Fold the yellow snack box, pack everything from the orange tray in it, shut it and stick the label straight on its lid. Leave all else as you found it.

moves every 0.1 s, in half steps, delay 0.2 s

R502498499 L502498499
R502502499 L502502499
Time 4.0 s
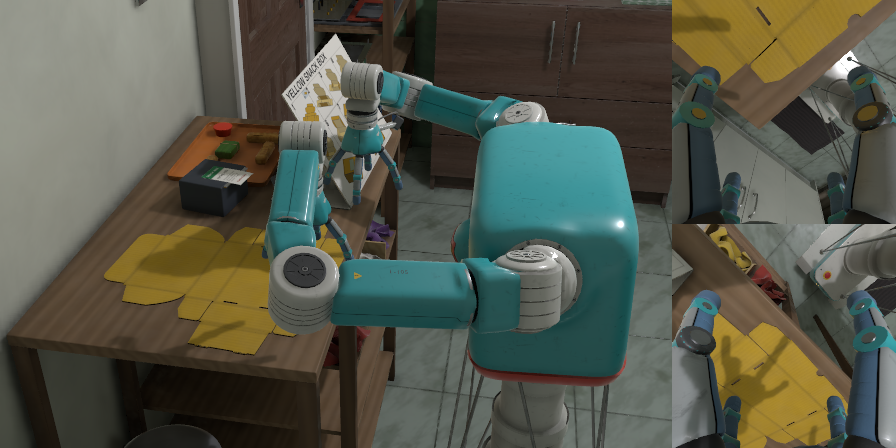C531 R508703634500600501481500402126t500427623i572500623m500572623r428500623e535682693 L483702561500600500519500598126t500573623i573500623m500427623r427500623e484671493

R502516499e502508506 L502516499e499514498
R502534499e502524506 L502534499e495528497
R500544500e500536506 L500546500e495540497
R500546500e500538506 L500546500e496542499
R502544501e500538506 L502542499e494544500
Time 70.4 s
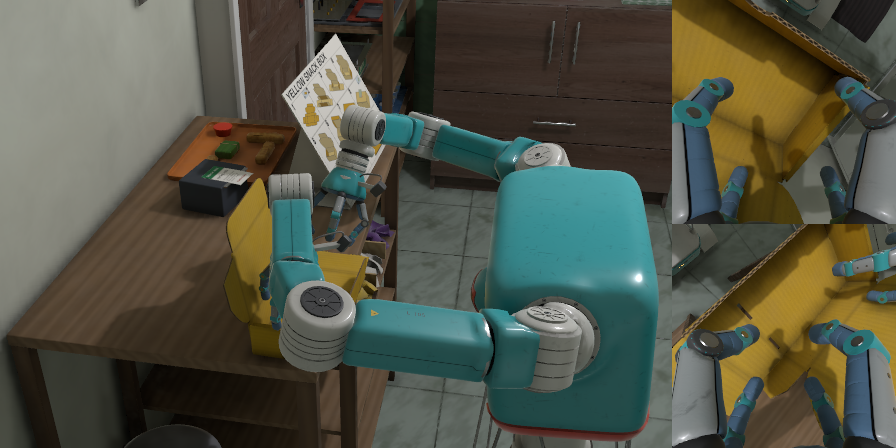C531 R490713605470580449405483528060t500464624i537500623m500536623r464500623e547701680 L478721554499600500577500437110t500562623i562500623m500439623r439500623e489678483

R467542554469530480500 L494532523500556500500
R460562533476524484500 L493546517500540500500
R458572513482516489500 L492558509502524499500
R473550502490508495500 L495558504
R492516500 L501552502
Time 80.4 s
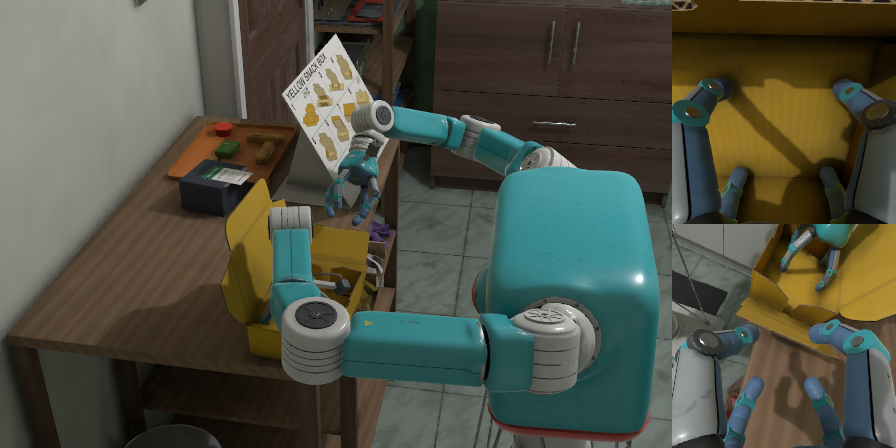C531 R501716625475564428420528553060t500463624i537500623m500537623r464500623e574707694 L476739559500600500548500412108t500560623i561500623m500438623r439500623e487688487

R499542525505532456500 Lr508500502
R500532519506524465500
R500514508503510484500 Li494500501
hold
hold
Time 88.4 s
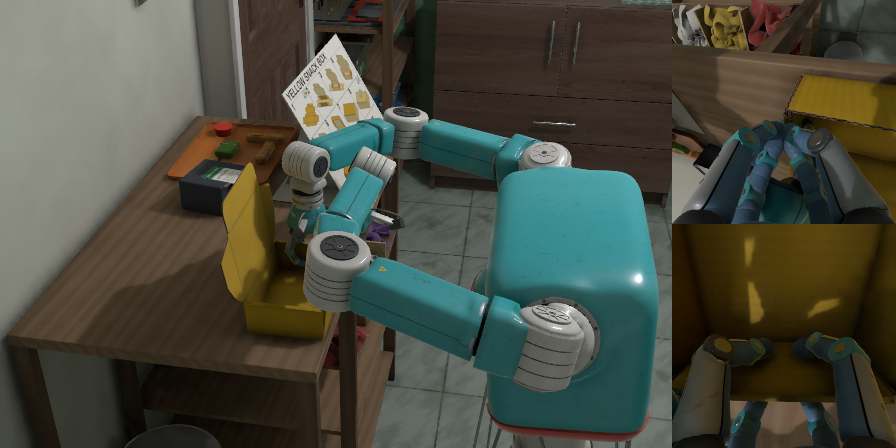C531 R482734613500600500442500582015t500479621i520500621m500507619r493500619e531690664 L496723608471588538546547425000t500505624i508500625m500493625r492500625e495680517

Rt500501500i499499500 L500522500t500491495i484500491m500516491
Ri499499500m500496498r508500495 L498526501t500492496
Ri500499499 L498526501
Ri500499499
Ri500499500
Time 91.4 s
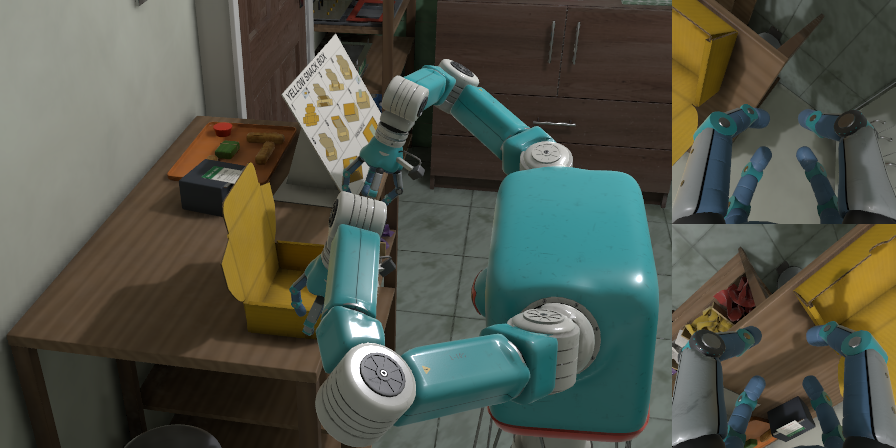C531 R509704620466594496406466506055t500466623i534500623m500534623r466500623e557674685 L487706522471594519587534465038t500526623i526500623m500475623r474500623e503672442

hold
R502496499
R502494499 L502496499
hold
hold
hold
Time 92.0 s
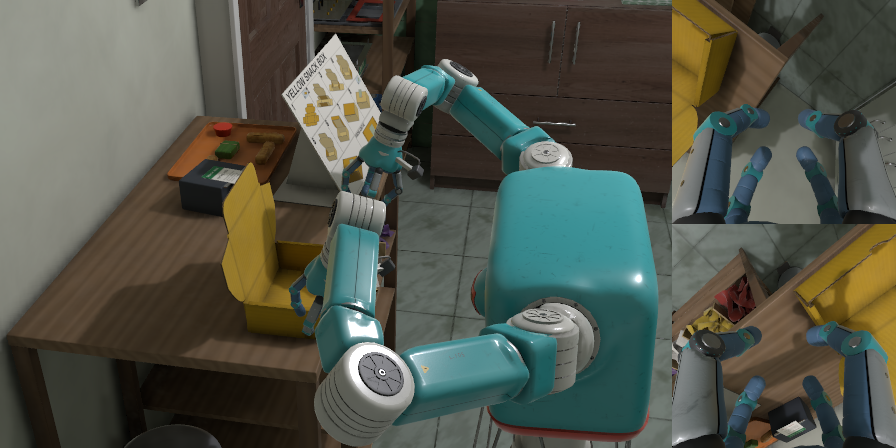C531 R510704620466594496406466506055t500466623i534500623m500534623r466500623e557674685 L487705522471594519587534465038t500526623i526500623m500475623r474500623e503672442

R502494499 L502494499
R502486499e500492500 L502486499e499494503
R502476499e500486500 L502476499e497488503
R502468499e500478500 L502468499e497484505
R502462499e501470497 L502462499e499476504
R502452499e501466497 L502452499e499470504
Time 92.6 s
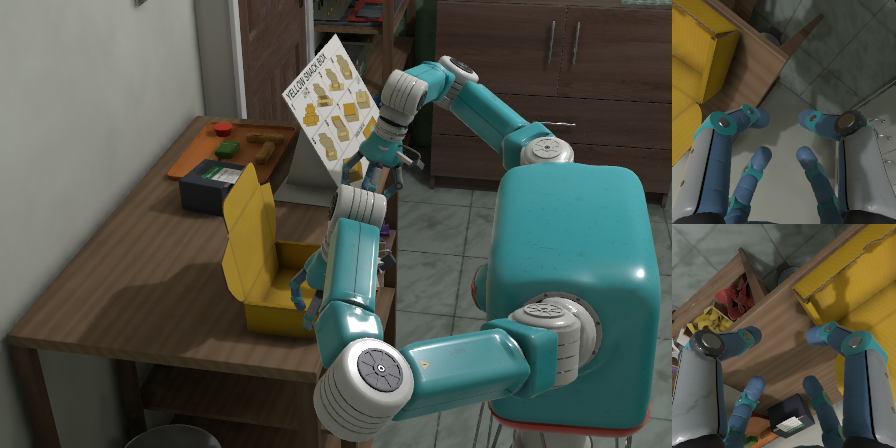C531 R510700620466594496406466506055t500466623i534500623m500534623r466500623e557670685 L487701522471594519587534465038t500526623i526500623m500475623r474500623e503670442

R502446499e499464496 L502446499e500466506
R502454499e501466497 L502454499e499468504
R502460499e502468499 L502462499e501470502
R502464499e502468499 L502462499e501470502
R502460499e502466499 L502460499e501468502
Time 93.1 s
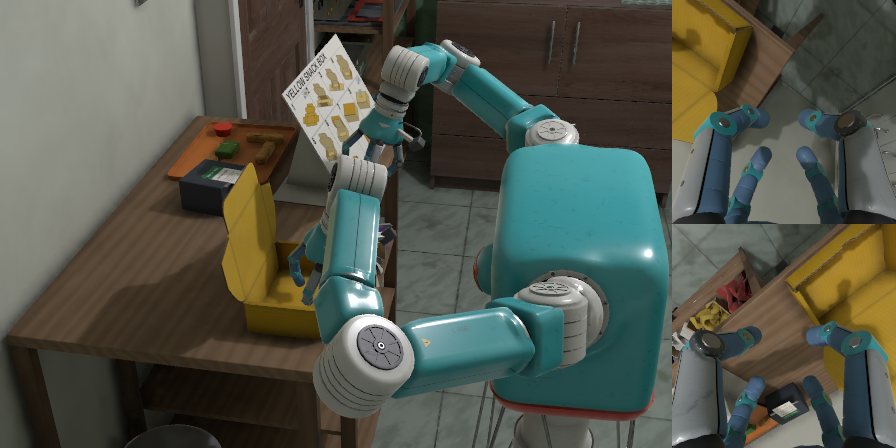C531 R510688620466594496406466506055t500466623i534500623m500534623r466500623e557661684 L487690522471594519587534465038t500526623i526500623m500475623r474500623e503661443

R502460499e502466499 L502458499e501466502
R502460499e502466499 L502460499e501466502
R502460499e502466499 L500462500e501466502
R500460500e502466499 L500460500e501466502
R500460500e500466500 L502460499e499468503
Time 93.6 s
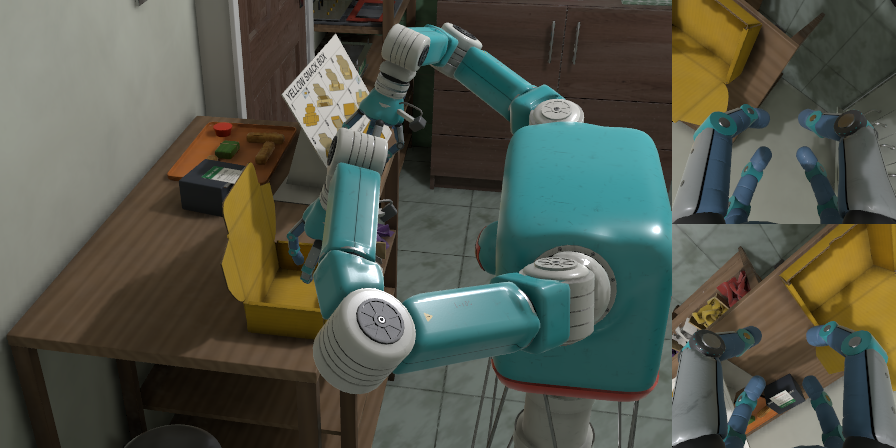C531 R510678620466594496406466506055t500466623i534500623m500534623r466500623e557651684 L487679522471594519587534465038t500526623i526500623m500475623r474500623e503652444

R502456499e500462500 L502456499e499464503
R502454499e502460499 L502454499e501460502
R503456501e502462499 L502456499e501462502
R502456499e500462500 L502456499e501464502
R502454499e499462498 L503454501e499462503
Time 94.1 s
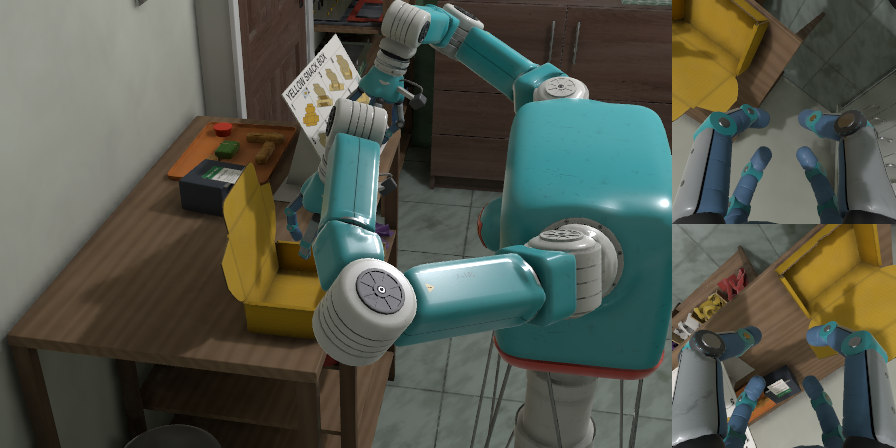C531 R510667620466594496406466506055t500466623i534500623m500534623r466500623e557641683 L487669522471594519587534465038t500526623i526500623m500475623r474500623e503643444

R502456499e499462498 L502456499e501462502
R502460499e500464500 L502460499e500464500
R502456499e499462498 L502456499e499462503
R502454499e499460498 L502454499e499462503
R502456499e500462500 L502456499e499462503
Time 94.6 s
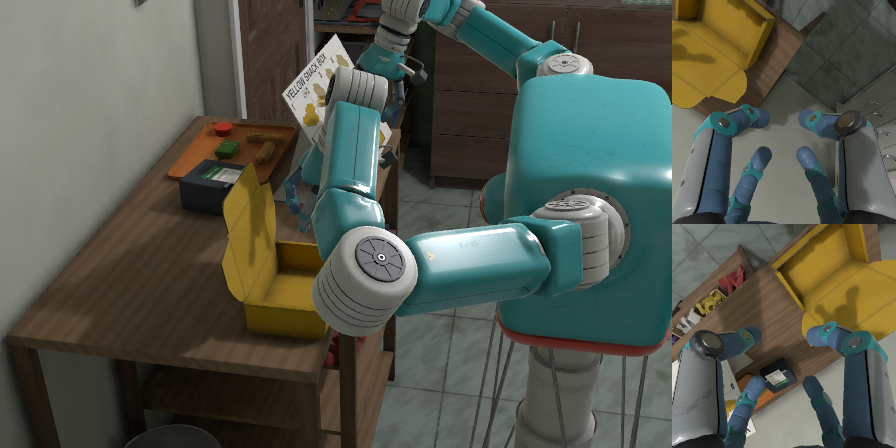C531 R510655620466594496406466506055t500466623i534500623m500534623r466500623e557631683 L487656522471594519587534465038t500526623i526500623m500475623r474500623e503632444

R502456499e499460498 L502456499e499462503
R502456499e499462498 L502456499e499462503
R502460499e498466501 L502460499e499466503
R502470499e498472501 L502470499e498472501
R502480499 L502482499
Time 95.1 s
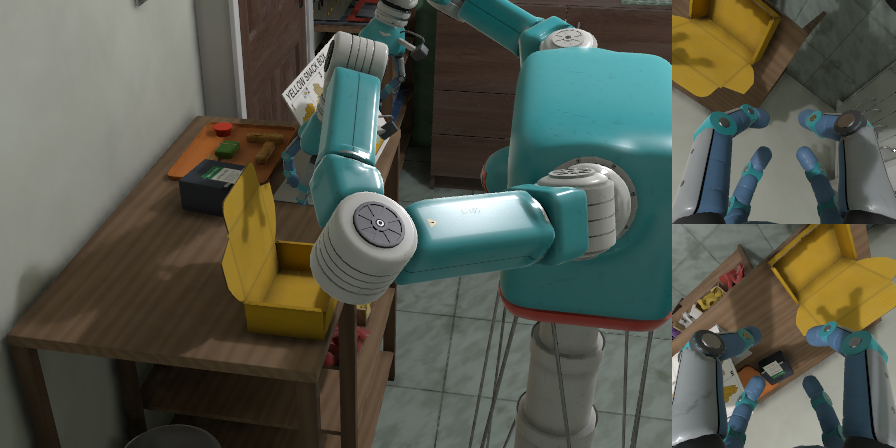C531 R510645620466594496406466506055t500466623i534500623m500534623r466500623e557621683 L487646522471594519587534465038t500526623i526500623m500475623r474500623e503623445

L502490499
hold
hold
hold
hold
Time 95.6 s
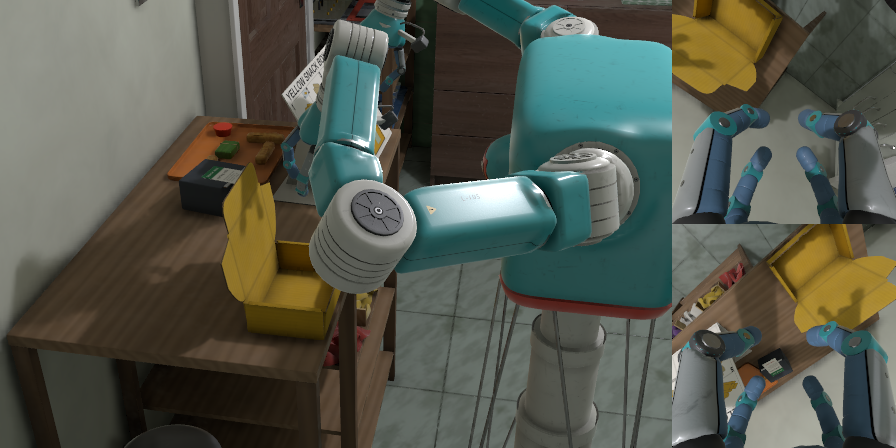C531 R510643620466594496406466506055t500466623i534500623m500534623r466500623e557619683 L487645522471594519587534465038t500526623i526500623m500475623r474500623e503621445

B500500503
B500500509
B500500517
B500500524
B500501529
R500498500500498500500 B501502535
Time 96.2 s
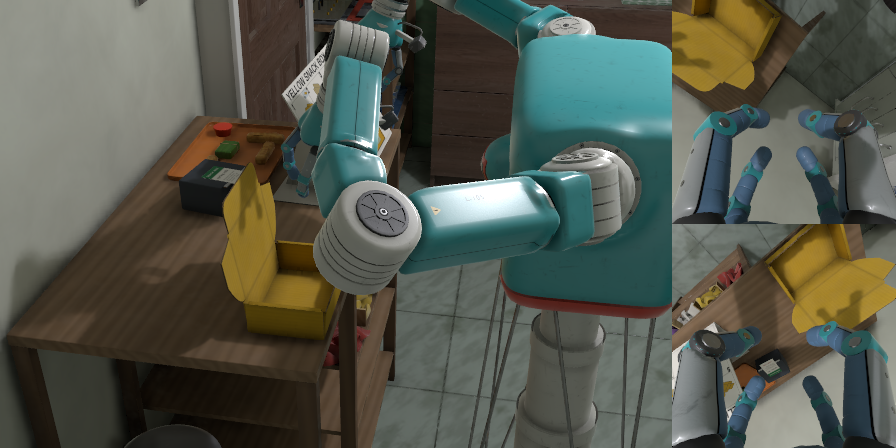C531 R507643618466594495406466503055t500466623i534500623m500534623r466500623e552618682 L488644520470594518588534467038t500526623i526500623m500475623r474500623e507620442

R498498499 L500498498 B501503540
B500504545
B500505550
L504496499500498500500 B501507555
B501509559
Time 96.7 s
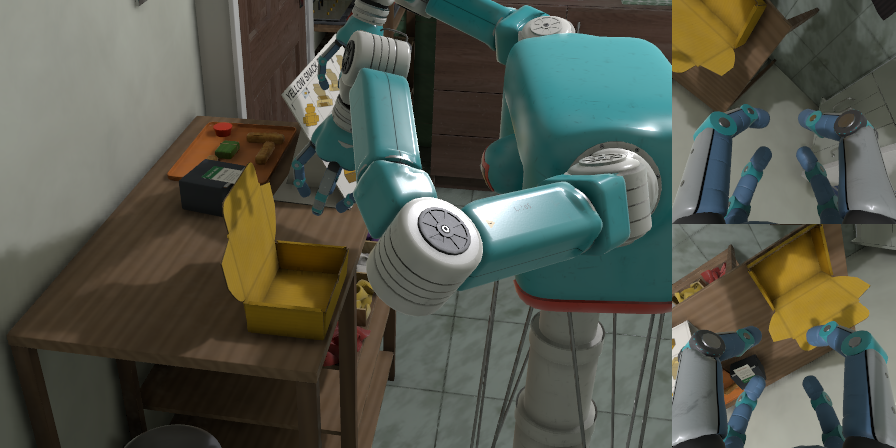C531 R497643604468594489407466487055t500466623i534500623m500534623r466500623e531619675 L495644504467594513592534483038t500526623i526500623m500475623r474500623e525621431

B501511563
B501512568
B502515570
L502496500 B503517574
R499498496 B503519577
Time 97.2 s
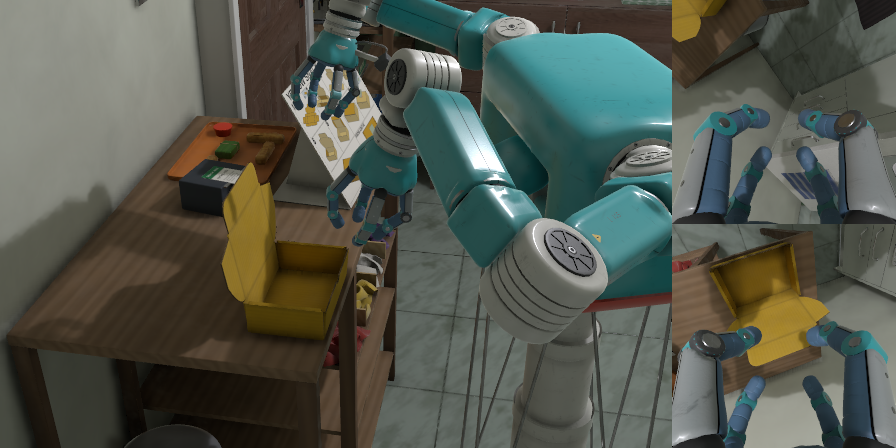C531 R487643584471594482412466467055t500466623i534500623m500534623r466500623e502619658 L506644485466594505594534504038t500526623i526500623m500475623r474500623e556621420

B504521578
R502496501 B505524577
B505527573
L501498498 B505529570
B504531571
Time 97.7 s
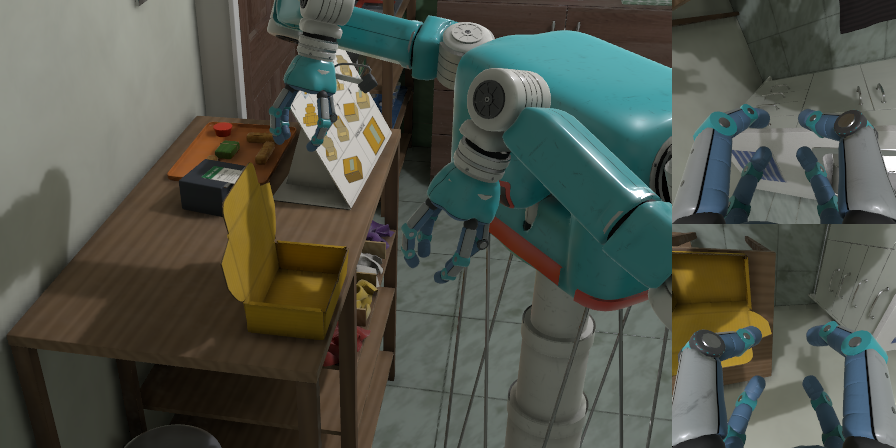C531 R480643551478594474427466441055t500466623i534500623m500534623r466500623e470619626 L529644463466594494588534533038t500526623i526500623m500475623r474500623e597620417

B504534567
B504537566
B503540565
B503542561
B503545557
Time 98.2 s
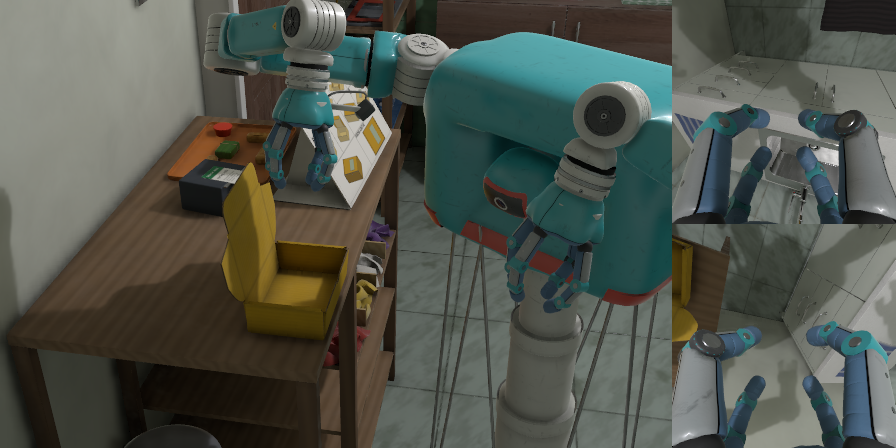C531 R483643516487594468449466421055t500466623i534500623m500534623r466500623e449619584 L557644449469594484573534559038t500526623i526500623m500475623r474500623e636621426

B502548554
B501550552
B501553548
B501555544
B500557539
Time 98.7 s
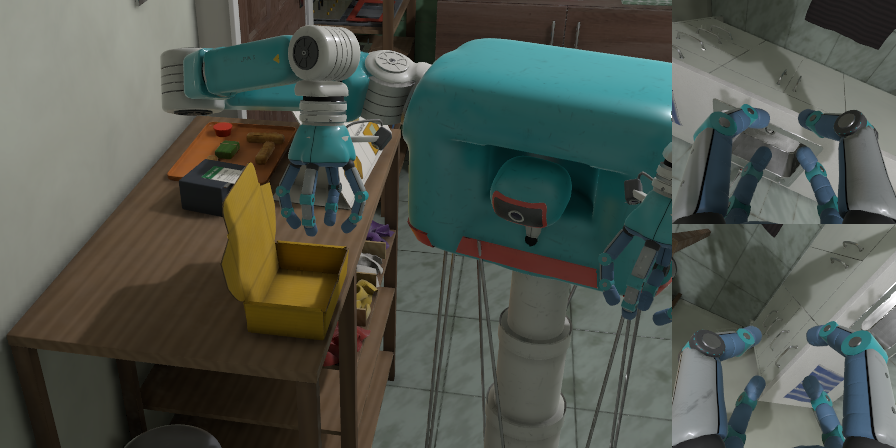C531 R493643487497594466474466410055t500466623i534500623m500534623r466500623e442619543 L583644443475594476553534577038t500526623i526500623m500475623r474500623e664620443

B499559535
B499562530
B499564524
B498565518
R501498502 B498567512
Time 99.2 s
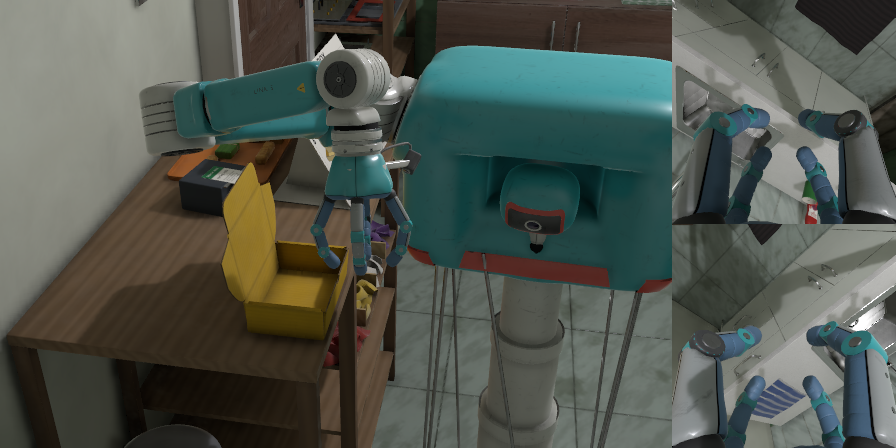C531 R505643467504594466493466406055t500466623i534500623m500534623r466500623e443619512 L603644443481594471536534587038t500526623i526500623m500475623r474500623e682620459

L499496502500502500500 B497568510
B497569508
B497568515
B497567530
B498568521
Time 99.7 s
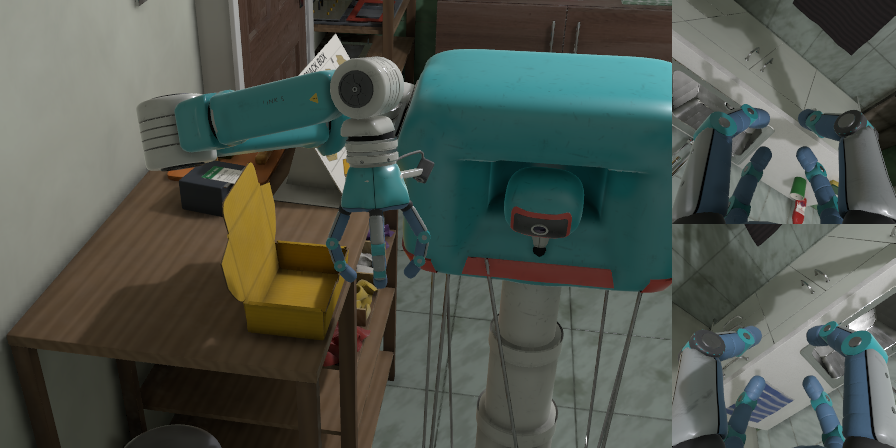C531 R507643464505594466496466406055t500466623i534500623m500534623r466500623e444618509 L605644443481594471534534588038t500526623i526500623m500475623r474500623e684621462

B494569506
B485569505
B474566519
B465565524
B458564524
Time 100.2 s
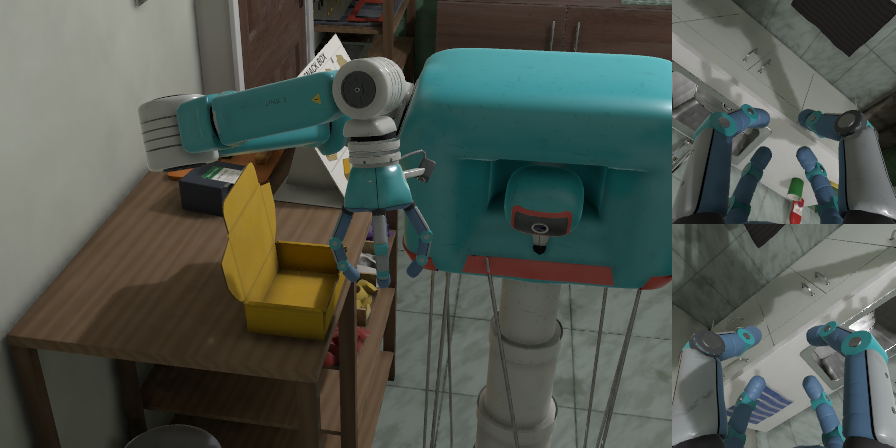C531 R509643468506594467497467406055t500466623i534500623m500534623r466500623e446618517 L607645448482594471533534588038t500526623i526500623m500475623r474500623e685620468

B452563524
B445562524
B439561524
B435559525
B433558525
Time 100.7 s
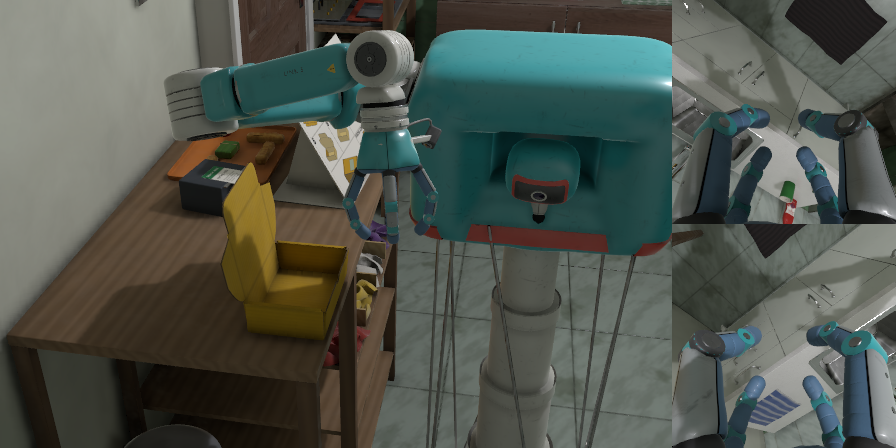C531 R515643498505594466497467406055t500466623i534500623m500534623r466500623e451618544 L613645478482594471533534588038t500526623i526500623m500475623r474500623e691621496

B432557525
B432556525
B434554525
B438553525
B443552525
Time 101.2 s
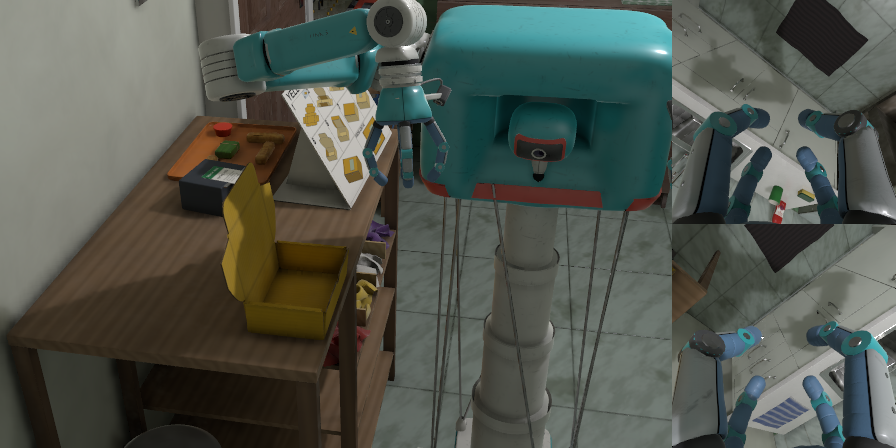C531 R523643535505594466497466406055t500466623i534500623m500534623r466500623e458619580 L621644514482594471533534588038t500526623i526500623m500475623r474500623e698621532

B448551525
B456550525
B463550525
B472549525
L498498499 B482549525
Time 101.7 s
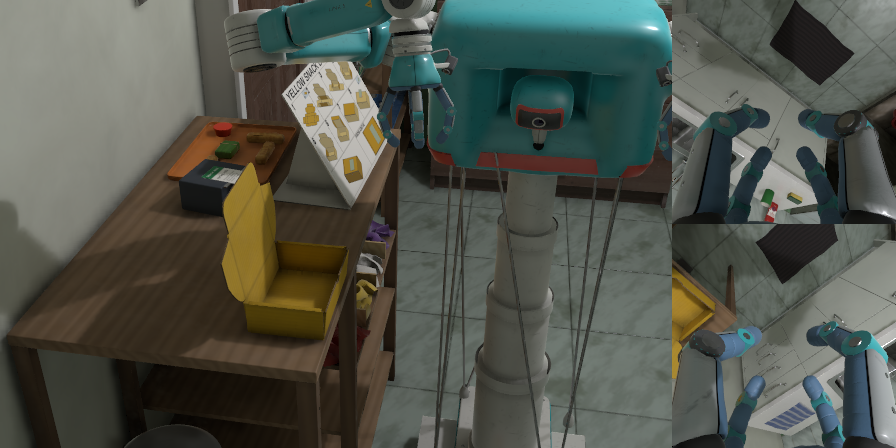C531 R528643559505594466497466406055t500466623i534500623m500534623r466500623e464619606 L626644539482594470533534588038t500526623i526500623m500475623r474500623e703621558

B491549525
B498549521
R499498498 B501549508
B503550477
L497496503 B502551455
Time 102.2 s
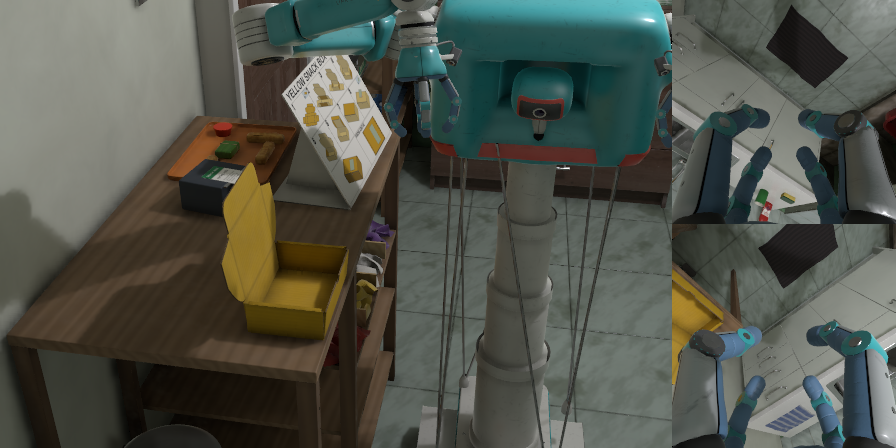C531 R532643562507594466501466406055t500466623i534500623m500534623r466500623e466619605 L631644546483594470529534589038t500526623i526500623m500475623r474500623e707621567

R494496508 L493494506 B501549447
B499546457
B500543453
R501498497500502500500 B500542438
L497498499 B500542422
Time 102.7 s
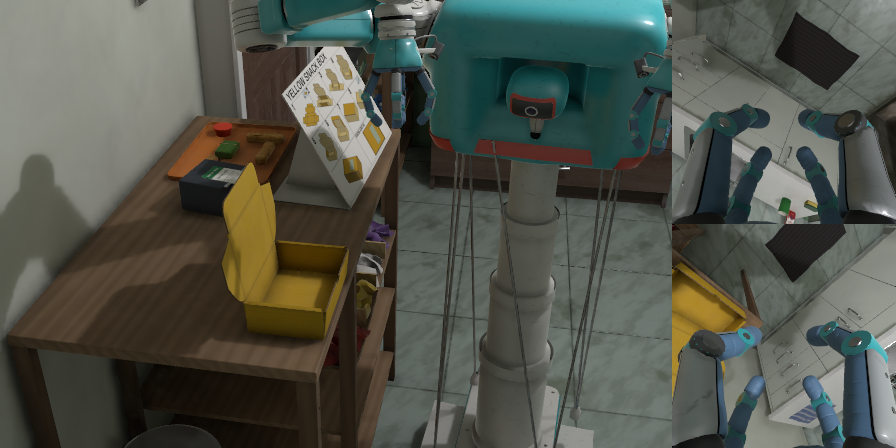C531 R519643577501594466484466407055t500466623i534500623m500534623r466500623e462619632 L613644543478594473545534582038t500526623i526500623m500475623r474500623e691621548

L493496504 B498540418
B496536428
B495532431
B495530434
B495527438
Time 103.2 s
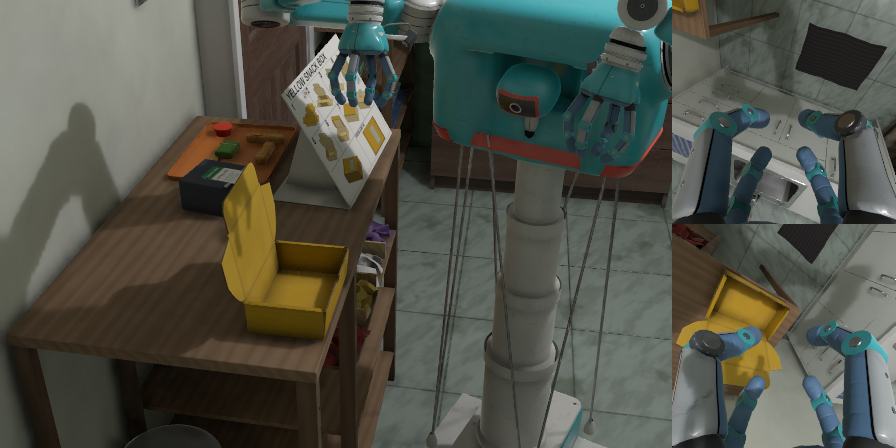C531 R504643602491594467458466416055t500466623i534500623m500534623r466500623e465619673 L585644543471594481566534567038t500526623i526500623m500475623r474500623e660621526

B495525444
B496523453
L503498500 B497521462
B498519468
B498518478
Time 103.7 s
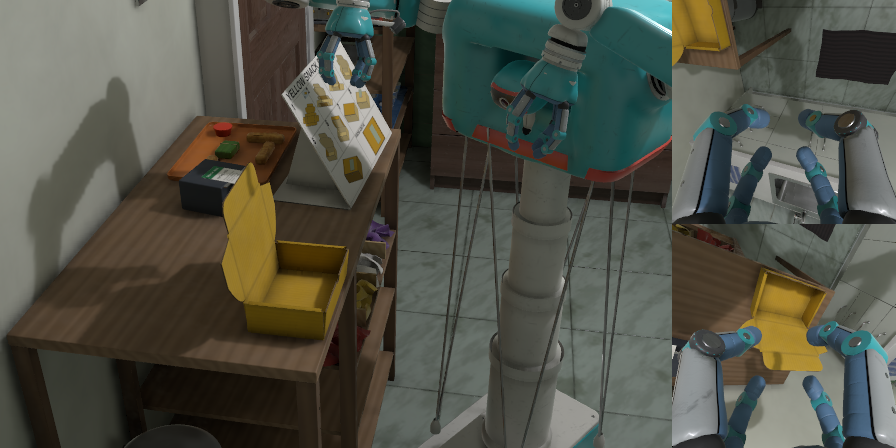C531 R499643624484594470441466427055t500466623i534500623m500534623r466500623e475619699 L565644549468594487579534550038t500526623i526500623m500475623r474500623e637621517

hold
L506496502
hold
hold
hold
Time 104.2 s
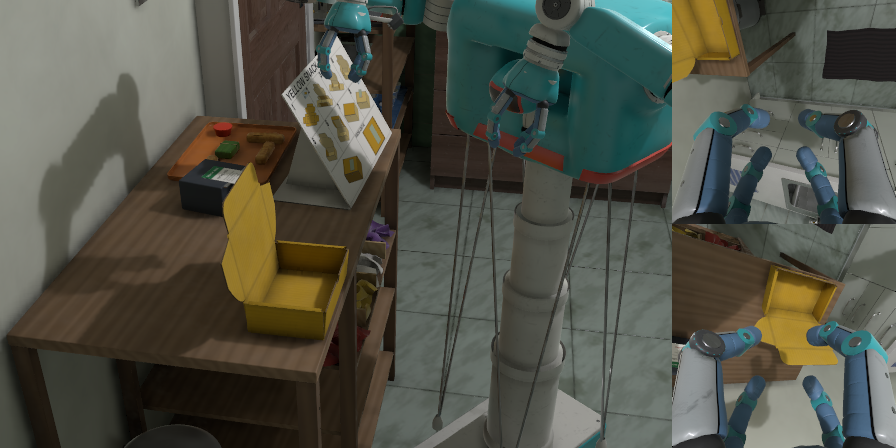C531 R498643628483594470438466429055t500466623i534500623m500534623r466500623e477619704 L562644550467594488581534548038t500526623i526500623m500475623r474500623e633621516

hold
hold
B501500500
B508500500
B516500501
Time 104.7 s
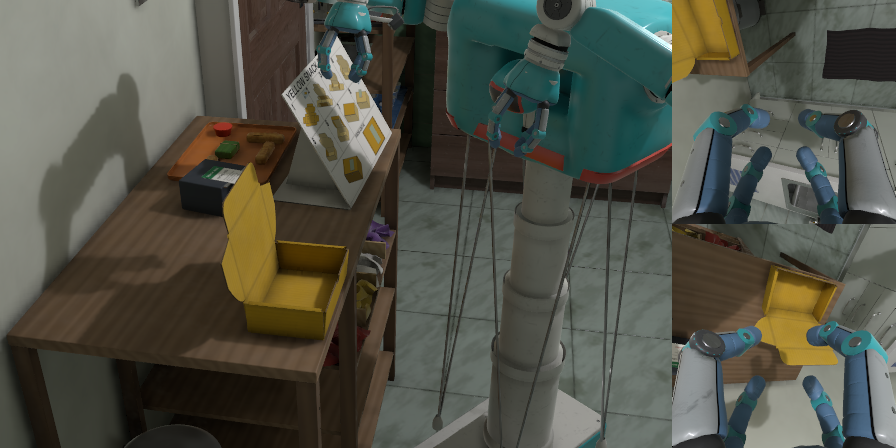C531 R498643628483594470438466429055t500466623i534500623m500534623r466500623e477619704 L561644550467594488581534547038t500526623i526500623m500475623r474500623e632621515

B517500497
hold
hold
hold
hold
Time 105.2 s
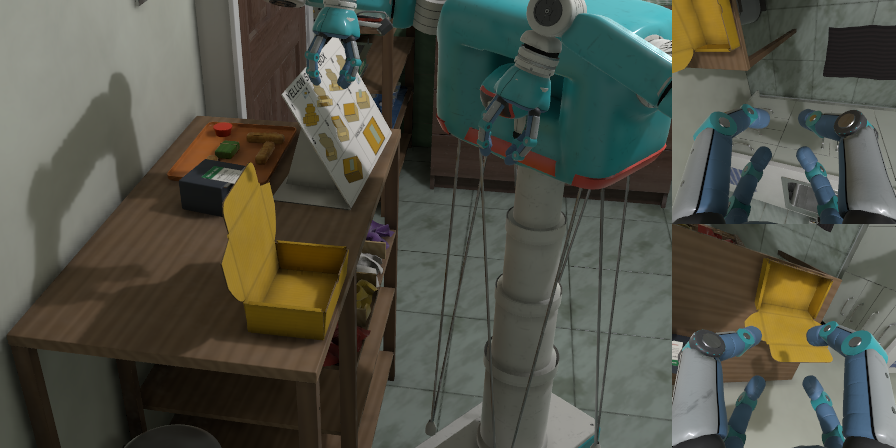C531 R493643624483594471437467429055t500466623i534500623m500534623r466500623e473619700 L556645546468594489581534547038t500526623i526500623m500475623r474500623e628621511

hold
hold
L502496504
hold
hold
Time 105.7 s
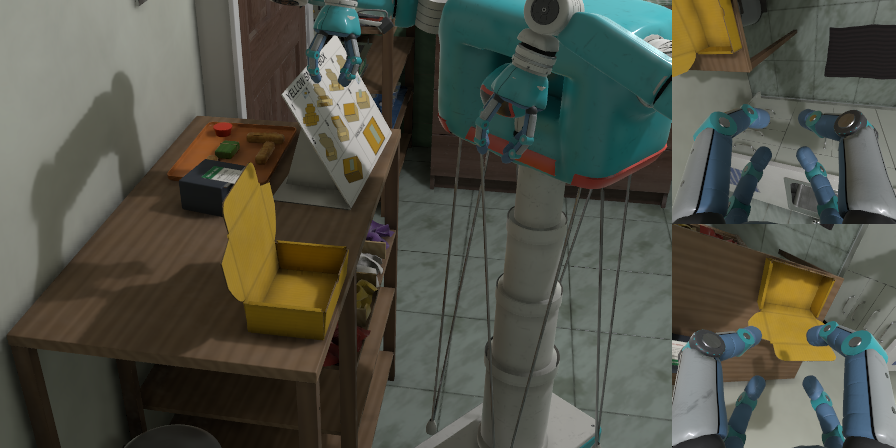C531 R493643624483594470437466430055t500466623i534500623m500534623r466500623e473619700 L556645546467594489581534547038t500526623i526500623m500475623r474500623e628621511

hold
R471514531501522496500t500496500i504500500m500504500r496500500 B500500500
R447526565501544491500t500495500i505500500m500505500r494500500
R437532580501552488500r495500500
R435534579501552488500m500503500
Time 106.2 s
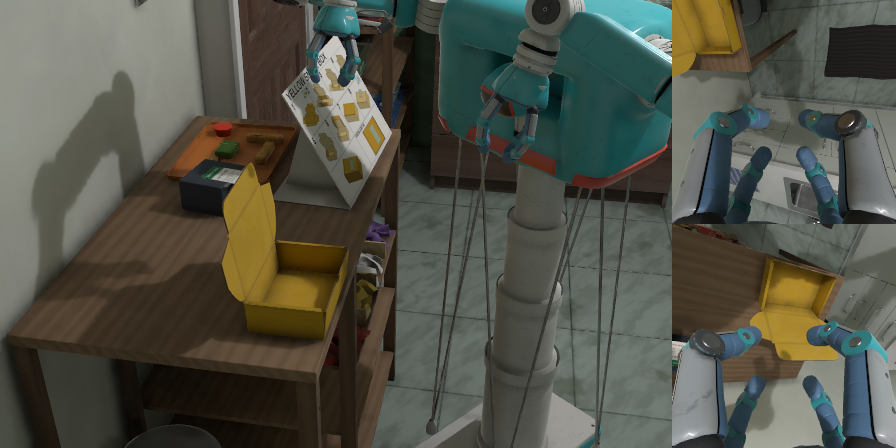C531 R489645628482594473430468437059t500464623i536500623m500536623r464500623e473620708 L557645546467594489581534548038t500526623i526500623m500475623r474500623e628621511

R433534575501552488500
R434532573501552488500 L500498500
R436532577502552490500
R436534577502550490500
R434536576501546491500
